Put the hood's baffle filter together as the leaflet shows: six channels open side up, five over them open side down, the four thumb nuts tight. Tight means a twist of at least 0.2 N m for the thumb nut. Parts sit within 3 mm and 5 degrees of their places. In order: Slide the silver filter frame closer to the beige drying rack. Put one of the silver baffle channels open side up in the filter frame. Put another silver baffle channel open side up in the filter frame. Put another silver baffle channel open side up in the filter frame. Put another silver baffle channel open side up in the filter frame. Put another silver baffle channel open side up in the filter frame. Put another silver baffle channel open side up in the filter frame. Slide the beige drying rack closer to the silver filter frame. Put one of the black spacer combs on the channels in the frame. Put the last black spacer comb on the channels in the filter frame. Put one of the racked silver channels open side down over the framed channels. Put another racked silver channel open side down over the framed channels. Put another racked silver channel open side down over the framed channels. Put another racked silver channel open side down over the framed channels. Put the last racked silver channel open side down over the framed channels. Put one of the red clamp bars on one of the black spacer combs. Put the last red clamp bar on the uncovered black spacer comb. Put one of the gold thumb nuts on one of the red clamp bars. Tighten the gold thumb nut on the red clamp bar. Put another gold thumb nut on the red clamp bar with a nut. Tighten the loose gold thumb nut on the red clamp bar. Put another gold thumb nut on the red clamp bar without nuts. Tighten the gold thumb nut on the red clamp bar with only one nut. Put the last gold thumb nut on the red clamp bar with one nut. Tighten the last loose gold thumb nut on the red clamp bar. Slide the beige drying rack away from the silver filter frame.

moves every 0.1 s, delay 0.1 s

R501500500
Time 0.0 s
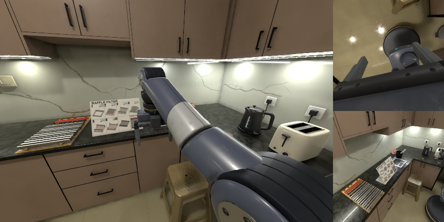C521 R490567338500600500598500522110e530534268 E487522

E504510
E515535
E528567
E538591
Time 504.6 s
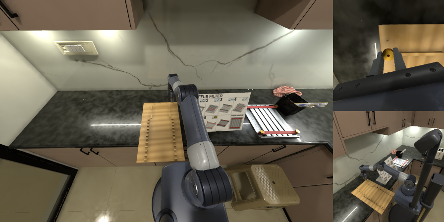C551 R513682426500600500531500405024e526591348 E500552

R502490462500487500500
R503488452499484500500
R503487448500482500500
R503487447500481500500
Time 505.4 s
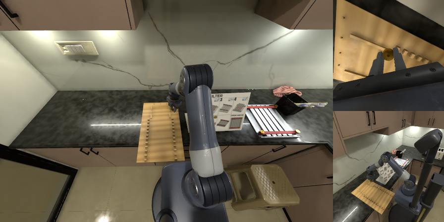C551 R515674388500600501571501430024e527555329 E500552

R510490453499481500500
R512491455500482500500
R514491458500482500500
R517491462499482500500
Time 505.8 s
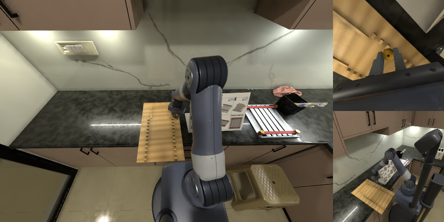C551 R519670368500600501588501453024e529543318 E500552

R521492468499482500500
R525493473500482500500
R529495478500481500500
R533496482500481499500
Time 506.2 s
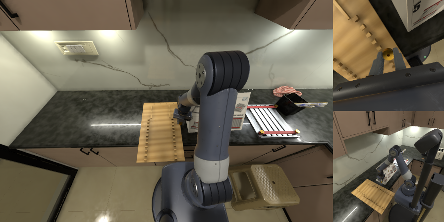C551 R528666354499600501598501479024e534536308 E500552

R536498487500482499500
R538498489500482499500
R541500491500481500500
R543502493500481500500
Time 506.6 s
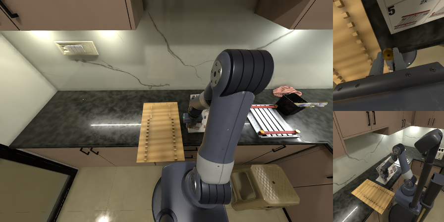C551 R541665348499600500600500503024e542534304 E500552

R544505495500483499500
R542506497500484499500
R533505498500487499500
R520503500500492499500
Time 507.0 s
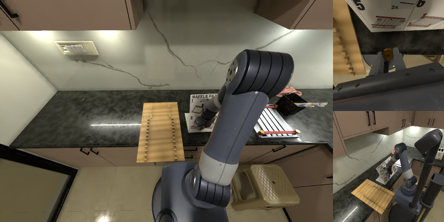C551 R560667345499600500595501530024e551535305 E500552

R509502500
hold
hold
hold
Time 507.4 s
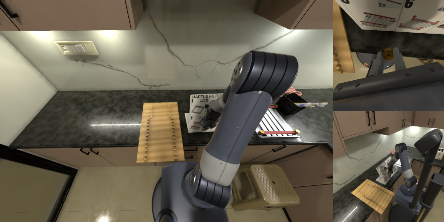C551 R567668345500600500592500540024e554536306 E500552

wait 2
R500500500
hold
R500499500
R500499500
hold
B500499500
B500493500
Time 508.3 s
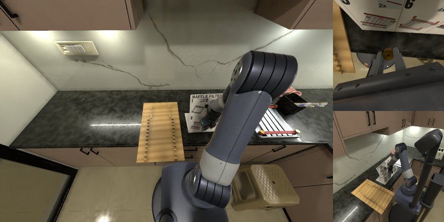C551 R567668345500600500592500540024e554536306 E500552

B501481500
B501468501
B502457501
B502448501
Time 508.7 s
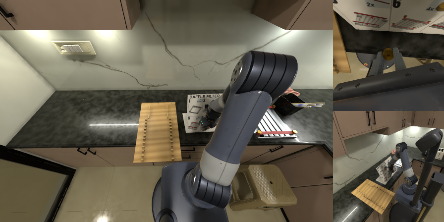C551 R567668345500600500592500540024e555536306 E500552

B502442501
B502439501
B503438501
B502441501
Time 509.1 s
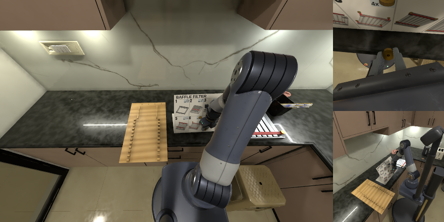C551 R567668345500600500592500540024e554536306 E500552

B502447501
B502456501
B501467500
B501479500
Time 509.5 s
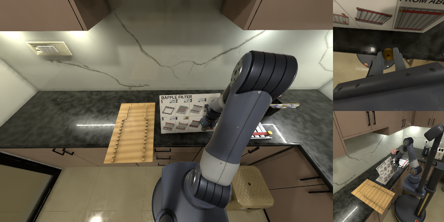C551 R567668345500600500592500540024e554536306 E500552

R498499499
hold
hold
hold
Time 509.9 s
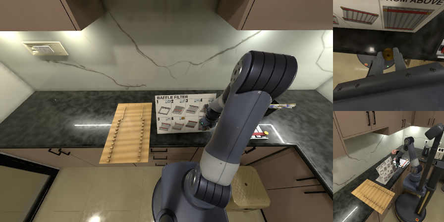C551 R567668345500600500592500540024e554536306 E500552

R502498500
R507491500500498500500
R515483501500495500500
R529477504500491500500
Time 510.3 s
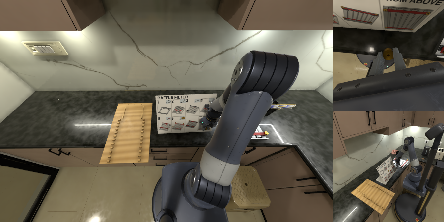C551 R568667346500600500591500541024e554535305 E500552

R541476507500488500500
R549481508500485500500
R552488511500484499500
R551497515500483499500
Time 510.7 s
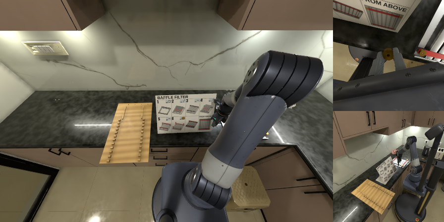C551 R582658348499600500584500554024e560534300 E500552

R548503520500481499500
R541508525500481499500
R536511530500481499500
R528514536500482500500
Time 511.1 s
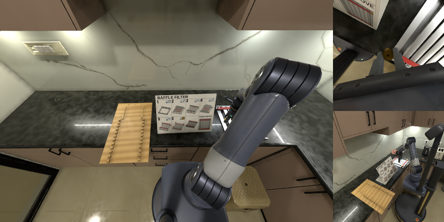C551 R605658357500600500564500577024e570541307 E500552

R520516541501482500500
R511518545501482499500
R504519547501482499500
R499519548501483500500
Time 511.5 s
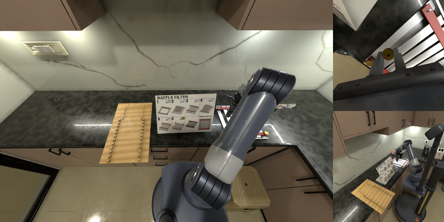C551 R615665375500600500540500592024e578555319 E500552

R496519549501484500500
R493518548501485500500
R491517544501487500500
R492512533501490500500
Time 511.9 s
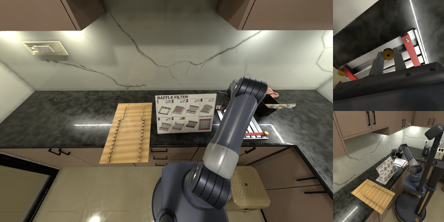C551 R614674396500600500516500599024e578572332 E500552

R495507520501494500500
R498502508
R499500502500499500500
hold
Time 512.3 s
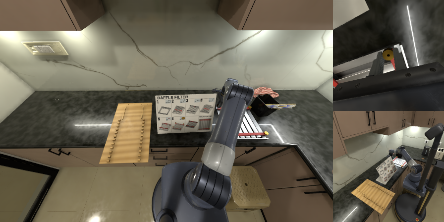C551 R611678406499600500506500600024e578583338 E500552

hold
hold
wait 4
R504501499
R509503499
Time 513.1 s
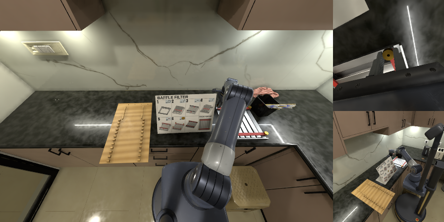C551 R611678406500600500505500600024e578583338 E500552

R511504499
R510504500
R506502500
R502500499500500499500
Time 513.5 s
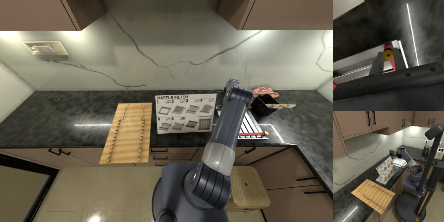C551 R616680407499600500505500600024e580587338 E500552

hold
hold
R500499500
R499500501
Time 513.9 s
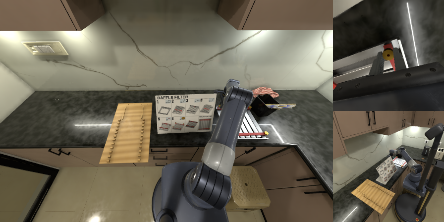C551 R616680407500600500505500600024e580587338 E500552

R499502501
R499503500
R500504499
R500506500
